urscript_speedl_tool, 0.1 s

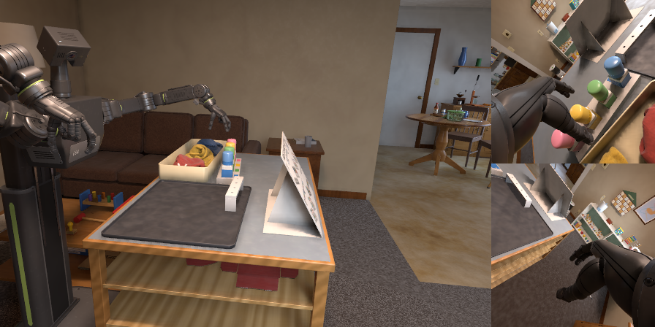R -376 187 729, 0 100 0, 98 0 18, 56, tips 13 5 105, 20 74 105, 5 74 105, -9 34 55, -18 33 50. L -121 296 1654, 1 100 0, -95 1 32, 80, tips 13 7 104, 20 -86 105, 6 -86 105, -8 -33 55, -18 -33 50. Base. Camera 521, 1 27 96, 100 -4 0

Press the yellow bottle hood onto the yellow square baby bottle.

speedl(in_tool([0.000, 0.000, 0.000, 0.00, 0.00, 0.00]), a=5) # right
rq_move(77) # right
set_thumb([0.000, 0.000, 0.000]) # right
set_index([0.000, 0.000, 0.000]) # right
set_middle([0.000, 0.000, 0.000]) # right
set_ring([0.000, 0.000, 0.000]) # right
set_little([0.000, 0.000, 0.000]) # right
speedl(in_tool([0.062, 0.067, -0.052, 0.00, 0.00, 0.00]), a=5) # left
rq_move(2) # left
set_thumb([0.000, 0.000, 0.000]) # left
set_index([0.000, 0.000, 0.000]) # left
set_middle([0.000, 0.000, 0.000]) # left
set_ring([0.000, 0.000, 0.000]) # left
set_little([0.000, 0.000, 0.000]) # left
set_base([0.000, 0.000, 0.00])
